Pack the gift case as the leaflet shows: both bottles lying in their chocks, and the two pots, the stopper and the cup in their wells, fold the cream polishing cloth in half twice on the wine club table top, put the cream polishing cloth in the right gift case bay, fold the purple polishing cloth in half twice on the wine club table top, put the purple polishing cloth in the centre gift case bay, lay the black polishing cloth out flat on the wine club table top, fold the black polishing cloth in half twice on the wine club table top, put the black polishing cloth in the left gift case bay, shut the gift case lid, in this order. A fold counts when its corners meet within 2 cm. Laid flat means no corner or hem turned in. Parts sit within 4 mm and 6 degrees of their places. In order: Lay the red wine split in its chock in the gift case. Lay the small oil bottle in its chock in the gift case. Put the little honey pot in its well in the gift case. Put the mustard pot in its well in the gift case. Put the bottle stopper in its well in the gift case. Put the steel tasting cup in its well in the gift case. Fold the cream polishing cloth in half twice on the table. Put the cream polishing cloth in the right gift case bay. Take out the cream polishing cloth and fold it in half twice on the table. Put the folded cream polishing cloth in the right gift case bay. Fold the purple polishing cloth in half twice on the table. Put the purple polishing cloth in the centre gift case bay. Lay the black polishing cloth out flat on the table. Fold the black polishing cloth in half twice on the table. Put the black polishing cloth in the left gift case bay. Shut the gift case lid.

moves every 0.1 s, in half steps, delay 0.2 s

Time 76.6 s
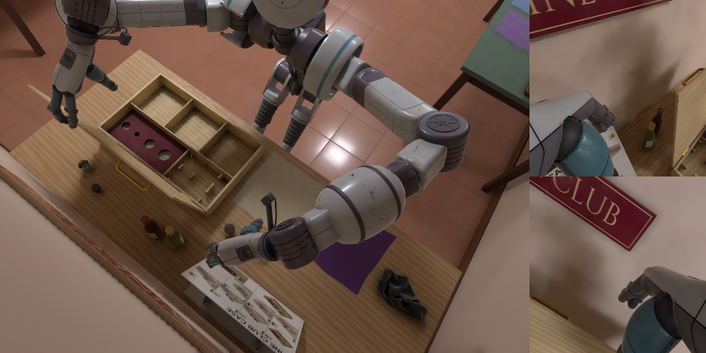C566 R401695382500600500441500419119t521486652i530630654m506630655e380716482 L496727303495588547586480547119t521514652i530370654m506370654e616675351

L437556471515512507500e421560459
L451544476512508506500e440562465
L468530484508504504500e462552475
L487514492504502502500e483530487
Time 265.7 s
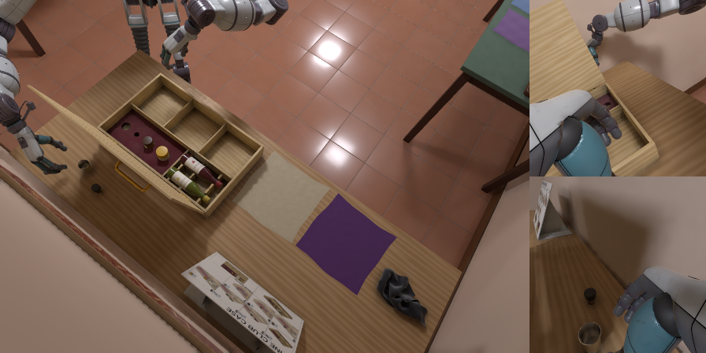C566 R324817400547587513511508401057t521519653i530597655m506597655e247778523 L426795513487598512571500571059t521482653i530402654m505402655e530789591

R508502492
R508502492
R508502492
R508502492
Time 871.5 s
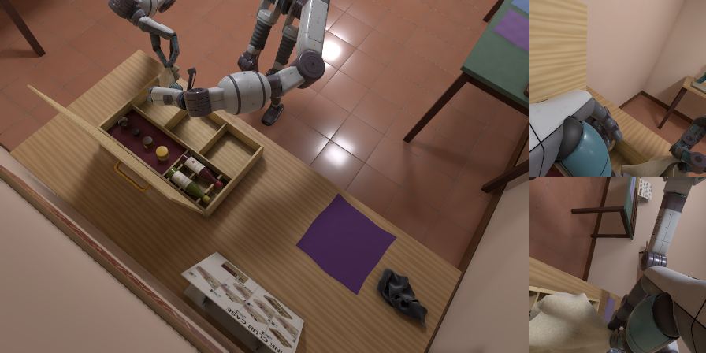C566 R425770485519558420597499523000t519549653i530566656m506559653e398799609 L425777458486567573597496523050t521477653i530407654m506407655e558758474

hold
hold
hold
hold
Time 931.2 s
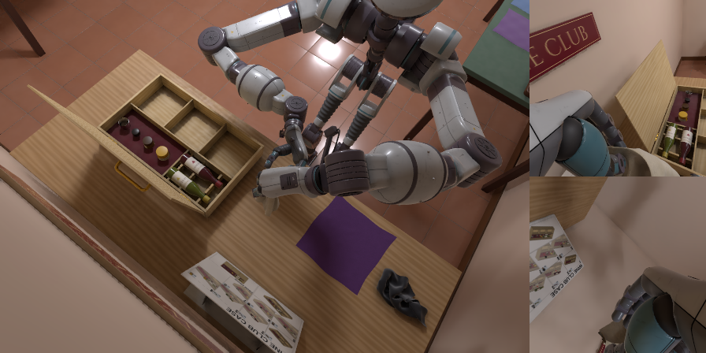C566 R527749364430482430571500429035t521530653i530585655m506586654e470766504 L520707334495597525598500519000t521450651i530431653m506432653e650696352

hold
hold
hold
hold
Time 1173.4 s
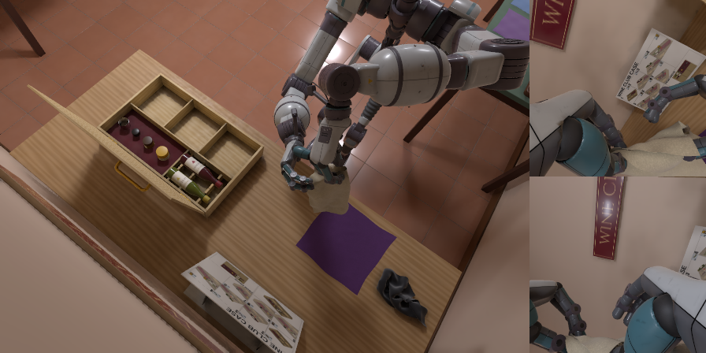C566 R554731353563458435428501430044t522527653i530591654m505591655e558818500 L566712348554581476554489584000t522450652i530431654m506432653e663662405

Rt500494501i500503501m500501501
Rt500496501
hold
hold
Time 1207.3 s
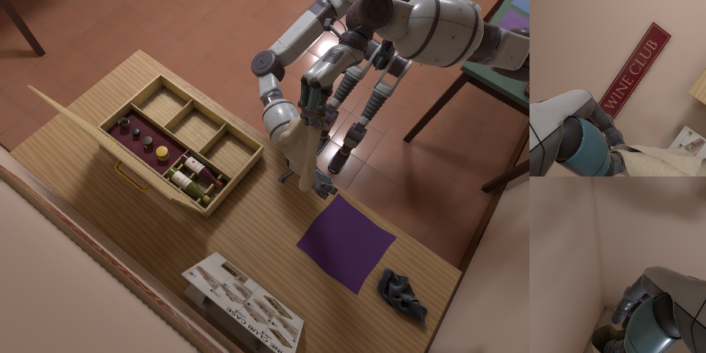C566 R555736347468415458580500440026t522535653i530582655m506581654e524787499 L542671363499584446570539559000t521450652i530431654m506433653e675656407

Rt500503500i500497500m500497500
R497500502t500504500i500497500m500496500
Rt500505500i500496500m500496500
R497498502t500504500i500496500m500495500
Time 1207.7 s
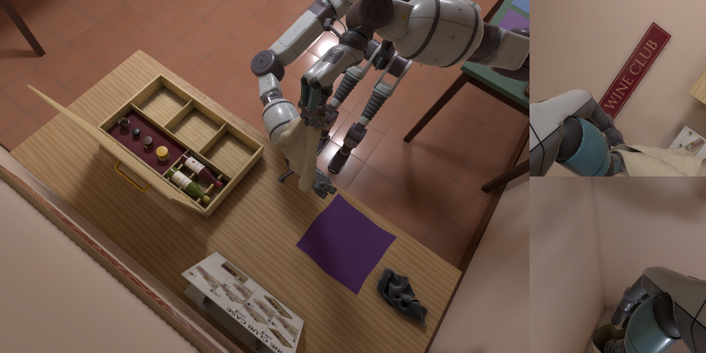C566 R554736348468415458580500440023t522536653i530579654m506580654e524787499 L542671363499584446570539559000t521450652i530431654m506433653e675656407

Rt500504500i500496500m500496500
R497500502t500502500i500498500m500499500
Rt500504499i500498500m500500499
R498502501t500508498i500495499m500498499
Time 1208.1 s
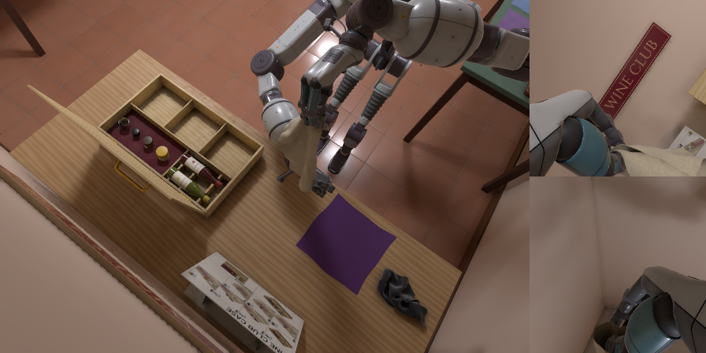C566 R554736348468415458580500440012t522542653i530574654m506574654e524787500 L542671363499584446570539559000t521450652i530431654m506433653e675656407

R498502501t501511497i500493498m500496499
hold
Rt500506498
Ri500496499m500498500
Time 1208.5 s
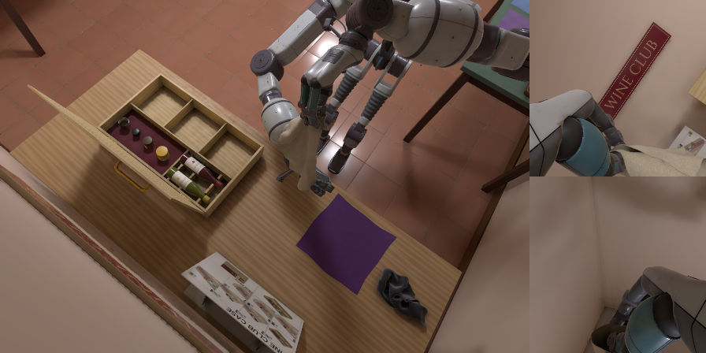C566 R553736348468415458580500440001t522549652i530569653m506572653e523787500 L542671363499584446570539559000t521450652i530431654m506433653e675656407

hold
hold
Rt501505499
Rm500499500
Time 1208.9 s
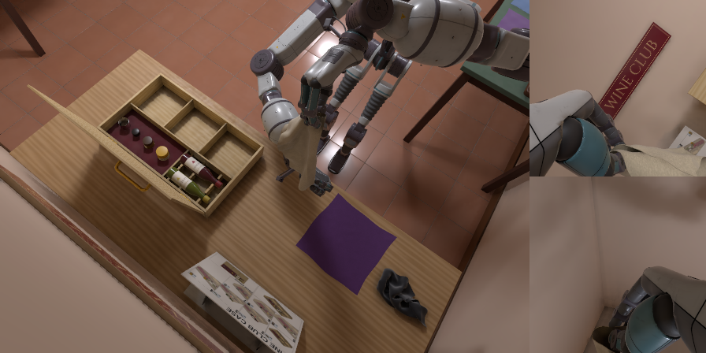C566 R553736348468415458580500440000t522551651i530569654m506569653e523787500 L542671363499584446570539559000t521450652i530431654m506433653e675656407

hold
Rt501506498i500495498
hold
Rm500499499
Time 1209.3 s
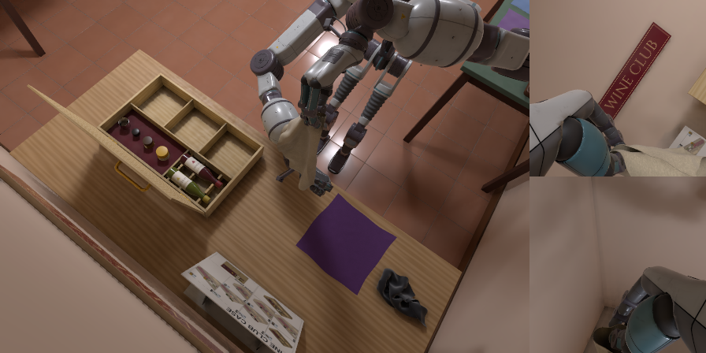C566 R553736348468415458580500440000t521551651i530569654m506568653e523787500 L542671363499584446570539559000t521450652i530431654m506433653e675656407

Rm500499500
hold
hold
hold
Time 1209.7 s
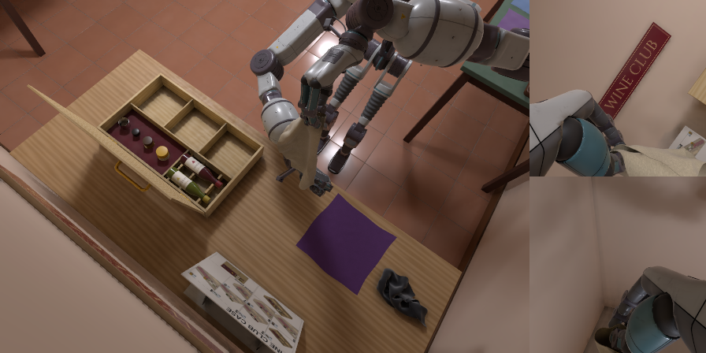C566 R553736348468415458580500440000t521552651i530568653m506568653e523787500 L542671363499584446570539559000t521450652i530431654m506433653e675656407

Ri499495499
hold
hold
Ri500494498
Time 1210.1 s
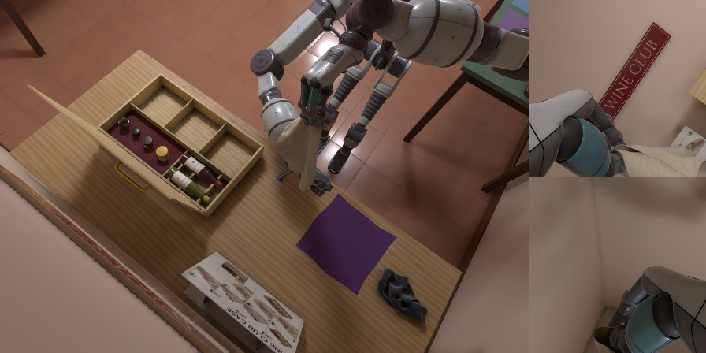C566 R553736348468415458580500440000t521552651i530568654m506567653e523787500 L542671363499584446570539559000t521450652i530431654m506433653e675656407

hold
hold
hold
hold
hold
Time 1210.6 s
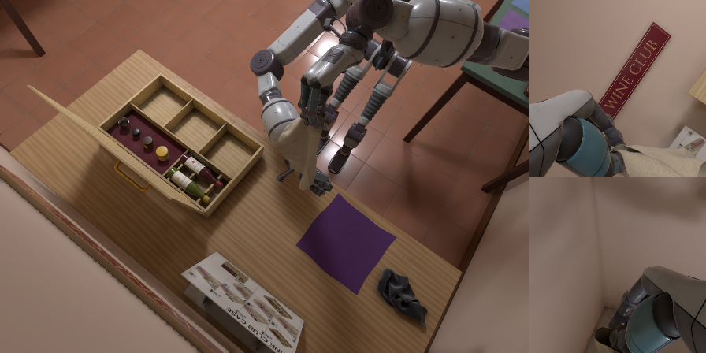C566 R553736348468415458580500440000t521552651i530568654m506567653e523787500 L542671363499584446570539559000t521450652i530431654m506433653e675656407

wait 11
R504504509501498494500 L497506500502498499500
R510508517503494488500 L496512498502496496500
R514512527504492482500 L490520497504496495500
R516512533505490479500 L490522497504496495500
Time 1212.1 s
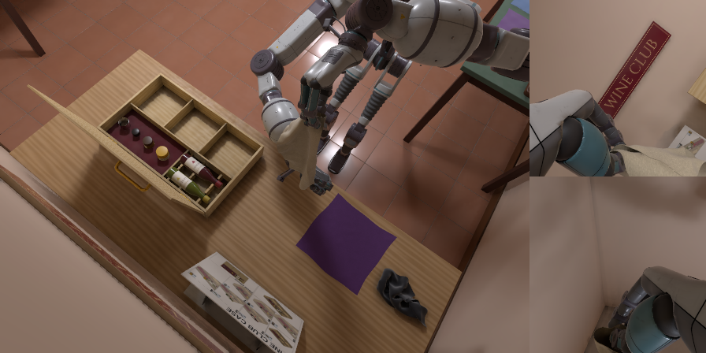C566 R554737349467416457580498441000t520552651i530568654m506567653e523788500 L541672363500585447570538560000t521450652i530431654m506433653e675656407

R519516536506490478500 L492526496504494492500
R519514536506490478500 L492524496504494492500
R520514535505490476500 L490524497504496492500
R520512535505490476500e521546529 L493524497505496494500
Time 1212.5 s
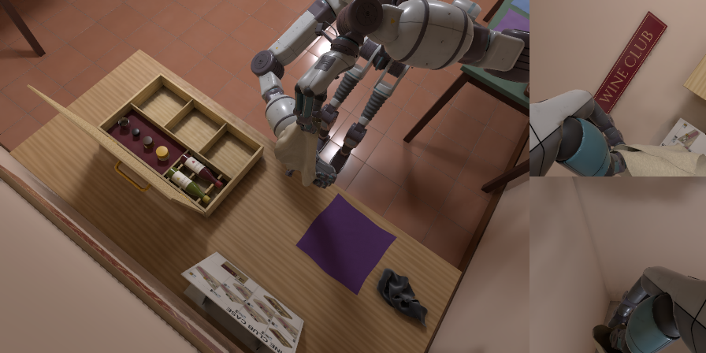C566 R557740356458424451583489446000t520552651i530568654m506567653e525795506 L540677362506586449570533564000t521450652i530431654m506433653e671657407

R520514535505490476500 L493524497505494494500
R517514534506490478500 L493524497504494492500
R516514536505490479500 L490524497504496492500e476502508
R515514534504490478500 L488526497504496492500e477502506
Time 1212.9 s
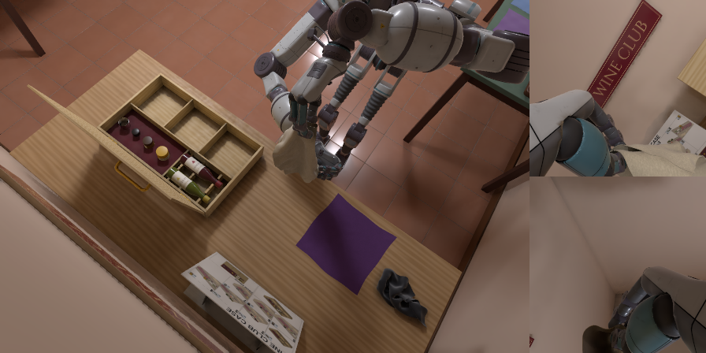C566 R560743362450434444584477451000t520552651i530568654m506567653e528804513 L539682362511587453569528567000t521450652i530431654m506433653e666658407

R515514534505490476500 L489528498504494495500e476506505
R515510534505490476500 L490528500504494495500e475508503
R513516535506490478500 L492536499504496492500e474512501
R510510535506490478500 L490530500504496492500e475508503
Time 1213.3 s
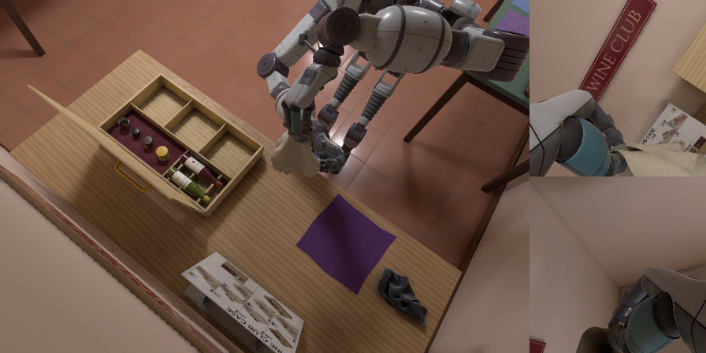C566 R563746369444445438583465456000t520552651i530568654m506567653e532811519 L537687362517588456567522570000t521450652i530431654m506433653e661659409

R510512535506492478500 L490534503505494494500e474510501
R510514535505490476500 L490538503505494494500e474512501
R510512535505490476500 L488538501504496492500
R507512534505490476500 L487536499504496492500
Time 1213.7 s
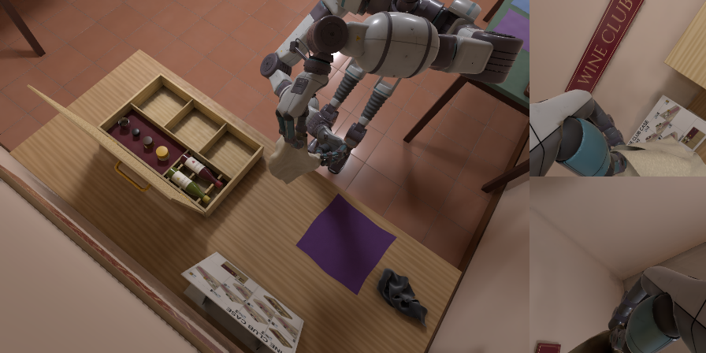C566 R565749376441458431579454460000t520552651i530568654m506567653e536818526 L535694362523589460566516574000t521450652i530431654m506433653e656661409

R507510537505490476500 L487536499504496492500
R508512539506490478500 L490536500505494494500
R508512539506492478500 L491538501505494494500
R507510537506492478500 L491536501505496494500
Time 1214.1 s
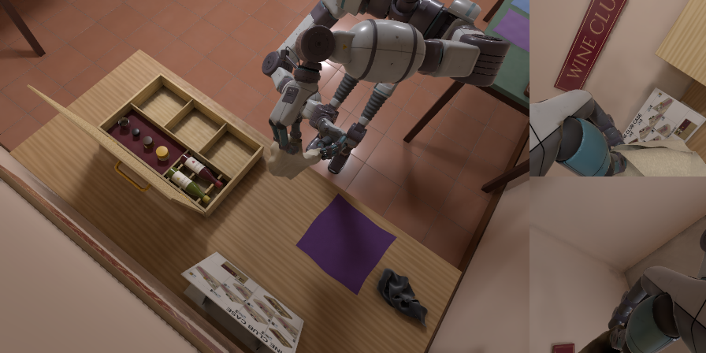C566 R567752383440471425573443463000t520552651i530568654m506567653e539822532 L533702362529588463564510576000t521450652i530431654m506433653e650664409

R506512535505490476500 L490542500504496492500e474514504
R503514535505490476500 L490544503504496492500e474514504
R500516534505490476500e491502536 L489546505503494493500e474516504
R499516533506490478500 L491548504504494495500e476520500
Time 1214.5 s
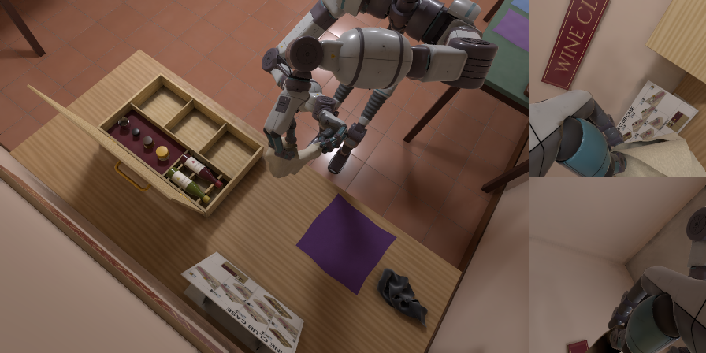C566 R568756391442484420566433465000t520552651i530568654m506567653e538824540 L531710362535588468562504578000t521450652i530431654m506433653e645668409

R498518531506490478500 L492552506505496494500e476524500
R498514531505490476500 L492550506505496494500e474522501
R499518530505490476500 L491556504504496492500e471526501
R498512531505490479500 L490548503504494492500
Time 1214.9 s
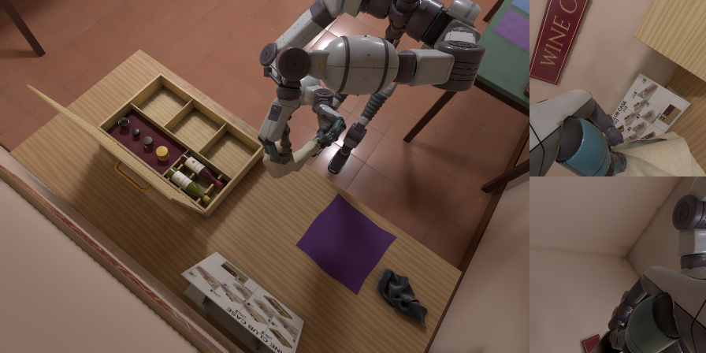C566 R568759397446497416557425467000t520552651i530568654m506567653e536824547 L530720364540587472559499581000t521450652i530431654m506433653e639671410

R497516534506490478500 L491552504505494494500
R497518534507490475500 L489558505505496494500
R495516531505490476500 L488552504503496493500
R497516530506490478500 L487552507504496492500e467526509
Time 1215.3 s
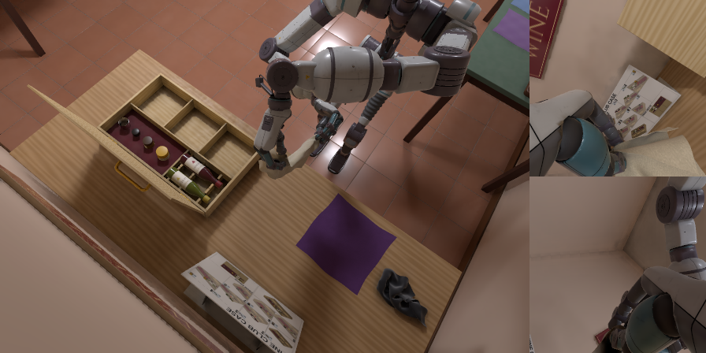C566 R568763404453509412546418467000t520552651i530568654m506567653e535824555 L528732365545586477556493583000t521450652i530431654m506433653e634677410

R494518529506492478500 L490554507504494492500e470526509
R494516529505492479500 L491552509504496495500e474526504
R494520526505492479500 L494556509504496495500e478530501
R493518525506490481500 L496552508504496495500e481528501
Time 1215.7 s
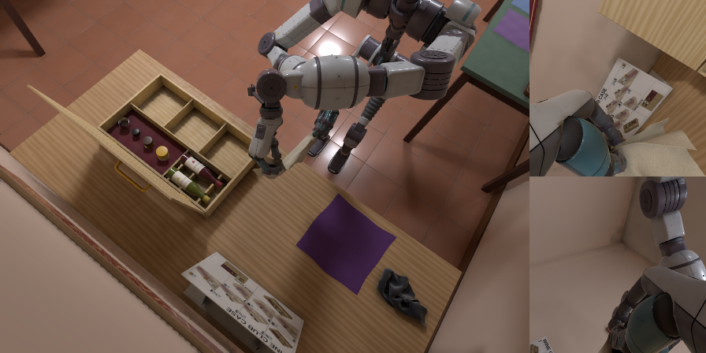C566 R568767410461520410534412466000t520552651i530568654m506567653e534823563 L526742366551584481552488584000t521450652i530431654m506433653e628683411

R492516523506492481500 L496550508504496495500e480528502
R492522523506492481500 L497560510505496494500e477534502
R492520520505492479500 L495560511505496494500e477534502
R491518521506492481500 L496554508504496495500e478530504
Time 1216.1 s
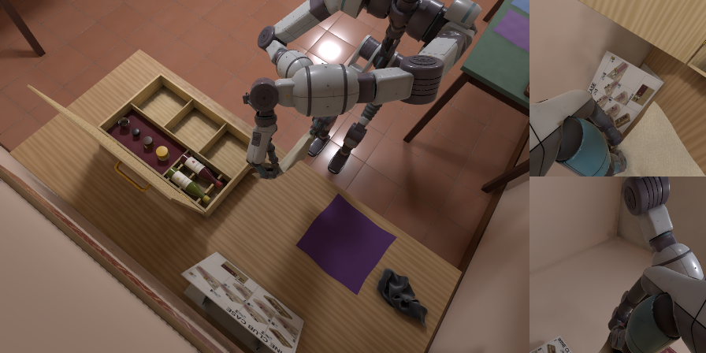C566 R567772415471528409524410464000t520552651i530568654m506567653e533822571 L525753368554583485549483585000t521450652i530431654m506433653e623689411

R494520522506490481500 L497554510503496493500e477532506
R494520522506490481500 L497556510503496493500
R491518521505492479500 L495554511504496495500e480544502
R490520520505492479500e496490535 L497560510504496495500e483558497
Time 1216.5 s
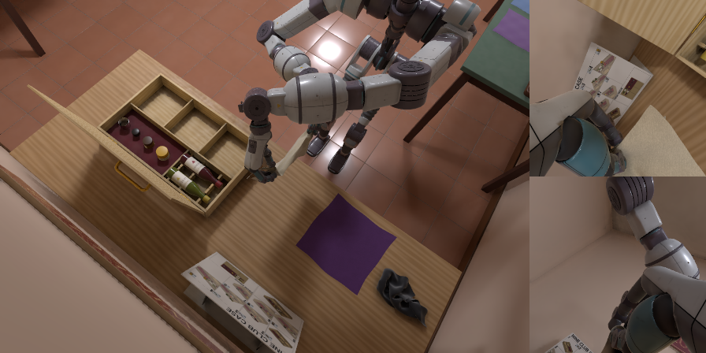C566 R565776419481535408514409462000t520552651i530568654m506567653e531820579 L525765370559580489546479586000t521450652i530431654m506433653e619696412

R490520520506492481500e492488533 L496556508504496495500e483562497
R492520520504492482500e493490532 L496556508505496494500e483564500
R493514517504494485500e499492526 L496540508e485550503
R497510512503496490500e500494517 L497526507500498497500e491534501
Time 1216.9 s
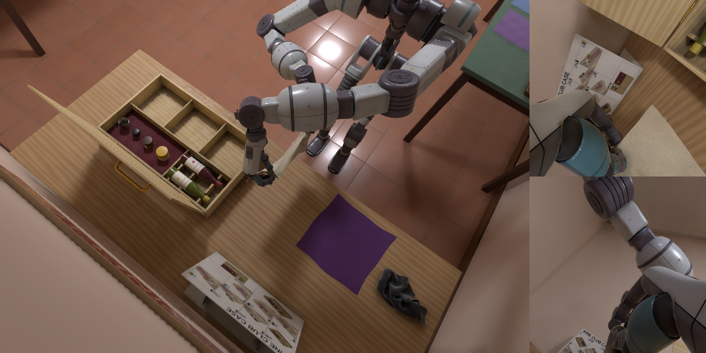C566 R564780424492541409503409459000t520552651i530568654m506567653e531818586 L524777372562578493542474587000t521450652i530431654m506433653e615707412

L501512504
hold
R500500500
hold
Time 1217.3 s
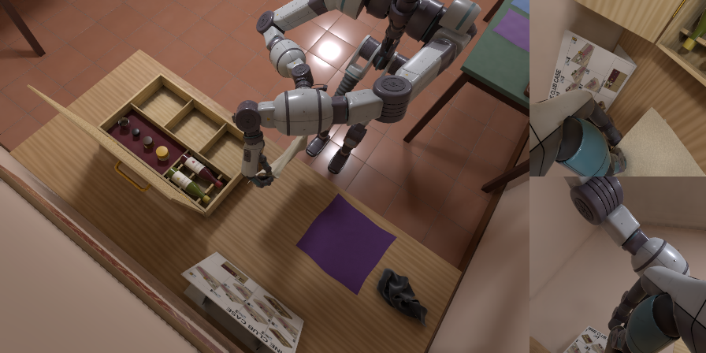C566 R563782426497543410499409458000t520552651i530568654m506567653e531816590 L524781374563577495541473587000t521450652i530431654m506433653e613714412

hold
hold
hold
hold
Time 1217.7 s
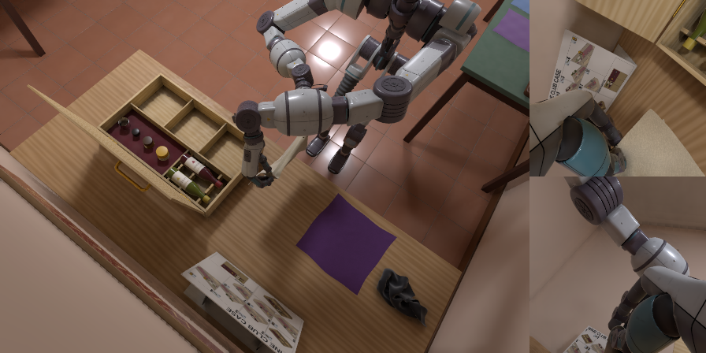C566 R563782426497543410499410457000t520552651i530568654m506567653e531816590 L524781374563577495541473587000t521450652i530431654m506433653e613714412

hold
hold
hold
hold
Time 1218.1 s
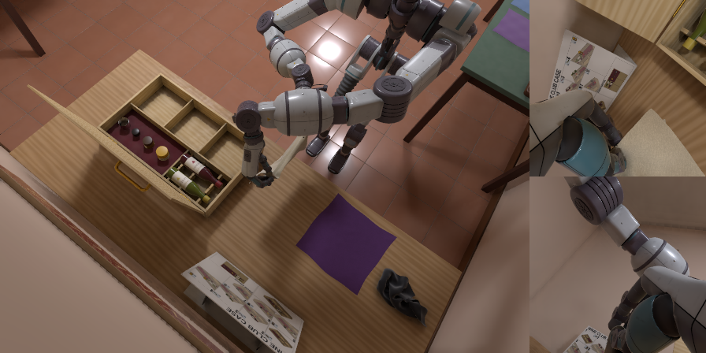C566 R563782426497543410499410457000t520552651i530568654m506567653e531816590 L524781374563577495541473587000t521450652i530431654m506433653e613714412

hold
hold
hold
hold
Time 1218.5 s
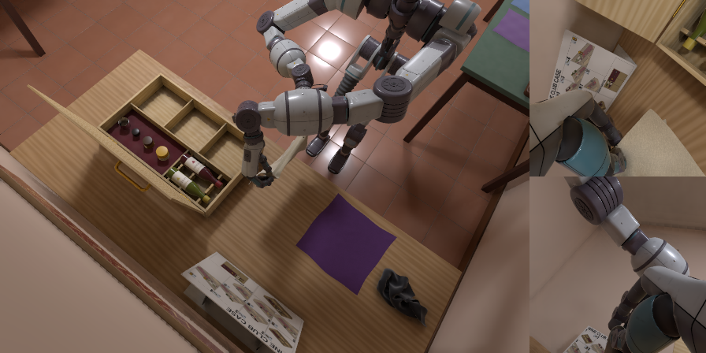C566 R563782426497543410499409457000t520552651i530568654m506567653e531816590 L524781374563577495541473587000t521450652i530431654m506433653e613714412

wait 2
R501508504503500500500 L500508503503498498500
R501516509505500504500 L499518506506496498500e491526504
R501524514507500507500 L500528510508496497500e491542501
R501528514511500509500 L501532512509494496500e491548504
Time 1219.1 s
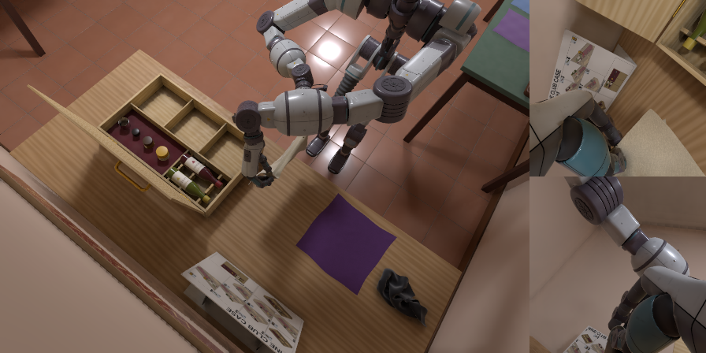C566 R564782426496543410499410457000t520552651i530568654m506567653e531816591 L524782374564577496540472587000t521450652i530431654m506433653e613715413

R501530514511500509500m500499499 L502536513509494496500e486550508
R501528514511500509500 L501534514509494496500e484540512
R503532515511500509500 L499534513509494496500e483530514
R503534515511500509500 L502536513510494493500
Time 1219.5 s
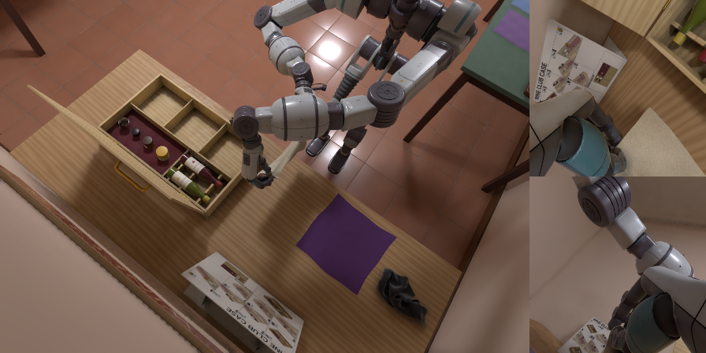C566 R563788429494549413504413451000t520552651i530568654m506567653e527811594 L524788376565576503536465587000t521450652i530431654m506433653e611724413

R503530515511500509500 L501534512508494494500
R503528515513500511500 L501534512509494496500
R503530515513500511500 L501534512509494496500
R503530515511500509500 L501534512509494496500
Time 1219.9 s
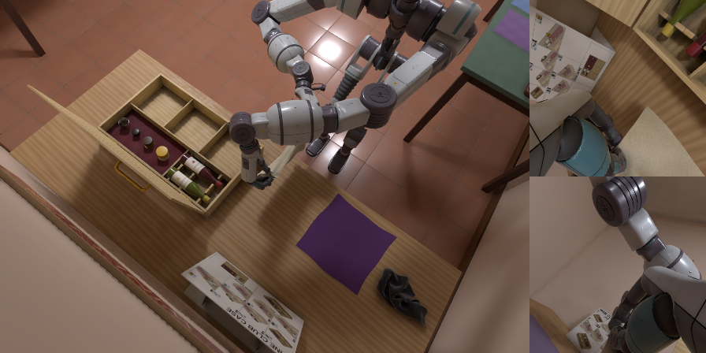C566 R564795432490555417509417445000t520552651i530568654m506567653e523807597 L524795379568573511530458586000t521450652i530431654m506433653e607730417

R502524513509500506500 L500528510508496497500
R500516510507500503500 L499516506504496499500
R501508504504500502500
L501502502
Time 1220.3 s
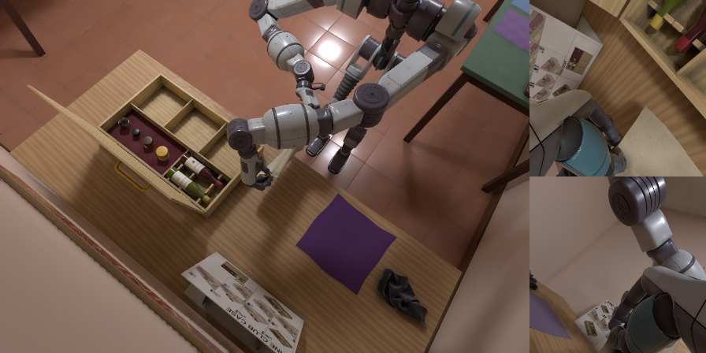C566 R564801435486560421514422438000t520552651i530568654m506567653e520803598 L525802382569570519526452584000t521450652i530431654m506433653e604735421

hold
hold
hold
L499500498502500499500
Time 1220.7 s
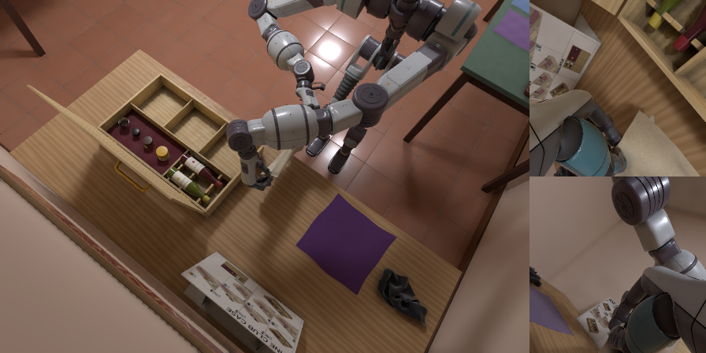C566 R564802436486561422515424437000t520552651i530568654m506567653e520802598 L525802382569570520525451584000t521450652i530431654m506433653e604735421

hold
hold
hold
hold
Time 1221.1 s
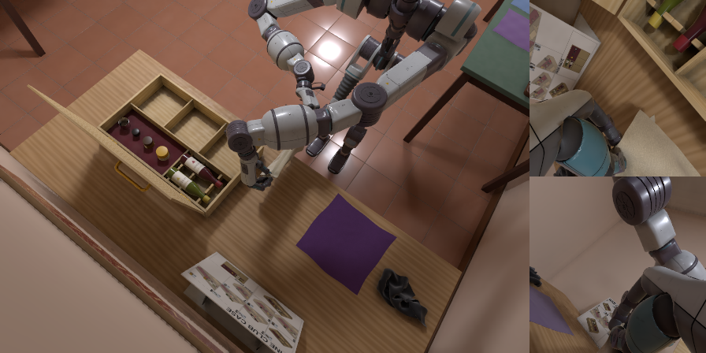C566 R564802436486561422515424437000t520552651i530568654m506567653e520802598 L525802382569569521525451583000t521450652i530431654m506433653e603736422

hold
hold
hold
hold
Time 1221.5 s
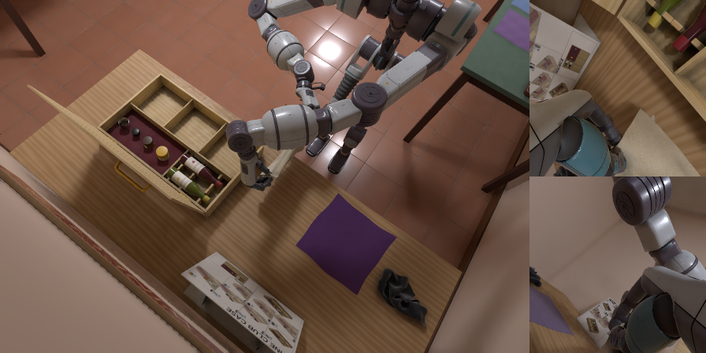C566 R564802436486561422515424437000t520552651i530568654m506567653e520802598 L525802382569569520525451583000t521450652i530431654m506433653e603736422

hold
hold
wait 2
R503504498501500502500 L503504498
R508508494504498505500 L506510495
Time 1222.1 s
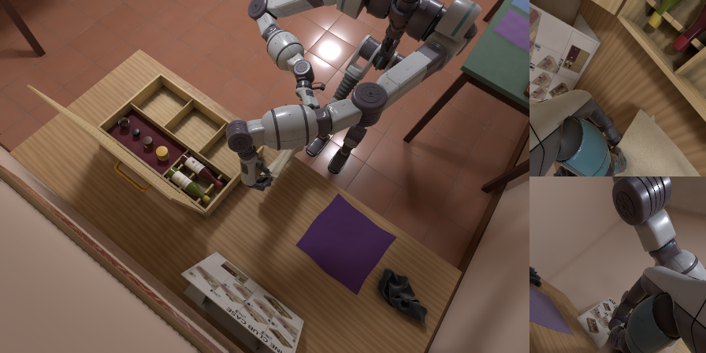C566 R564802436486561422515424437000t520552651i530568654m506567653e520802598 L525802382569569520525451583000t521450652i530431654m506433653e603736422

R510514490506498508500 L510516493501500502500
R512516489507500510500e484494474 L511518492
R515518489509500509500 L513518488
R515518489509500509500 L513516491501500502500
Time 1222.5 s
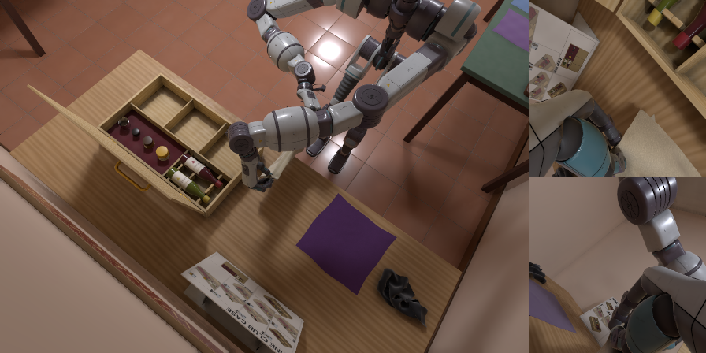C566 R566804434484563424518426435000t520552651i530568654m506567653e519801596 L526804382569569521525450583000t521450652i530431654m506433653e605736420

R516518488507500510500 L513516491
R519516489508500511500 L515516489501500504500
R519514489509500513500 L516516488
R519512486509500513500 L518512487502500503500
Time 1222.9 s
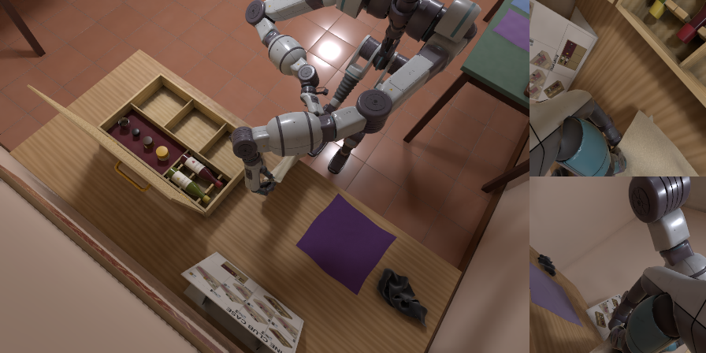C566 R569808432479565427523431432000t520552651i530568654m506567653e517802590 L529808379568570521526450583000t521450652i530431654m506433653e608738417

R519512486511500512500 L518514487504500502500e520500480
R519510486511500512500 L516512488502500503500e522498479
R519510486509500513500 L518512487502498503500
R521512488509500513500 L518512487502498503500
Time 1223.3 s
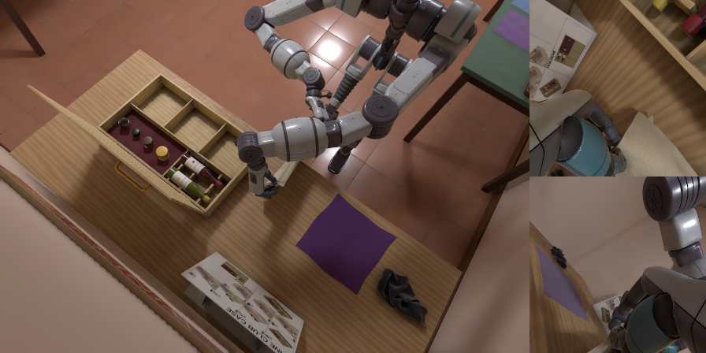C566 R572811429473568432529438427000t520552651i530568654m506567653e516803582 L532811377567571522527450582000t521450652i530431654m506433653e613739412

R521512488511500512500 L518514487504500505500
R519512486511500512500 L519514486504500505500
R520514483512500513500e497502451 L519516486504500505500
R518516484511500515500e499502451 L518518484505500506500
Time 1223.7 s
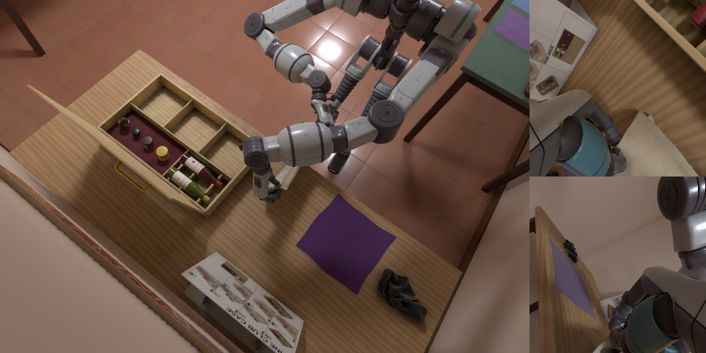C566 R576813427466570437534446423000t520552651i530568654m506567653e516805574 L536814374565573523528449581000t521450652i530431654m506433653e618740408

R519516486511500515500e502506452 L515518487505500506500
R519520489512500513500e506510454 L518518487505500506500
R519518486512500513500 L516518488505500506500
R517516486511500515500 L518514484505500506500
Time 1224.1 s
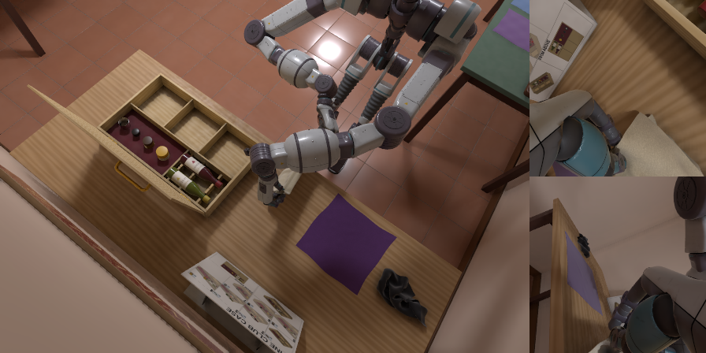C566 R580817424459570442539456419000t520552651i530568654m506567653e516806564 L539818372562574525530448580000t521450652i530431654m506433653e623742404

R516514491508500511500 L513514488
R509508496506500508500 L510508490502500503500
R503504498
R502502499 L502500499
